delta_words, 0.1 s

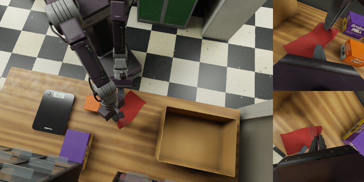R -101 793 83, 4 95 -30, -64 -20 -74, 7. L -82 846 162, -2 58 -81, -100 -1 1, 0. Camera 864, 0 96 27, 100 0 0

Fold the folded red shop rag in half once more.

R down 1 near 1 tipaway 0 close 3 L down 3 tipaway 0
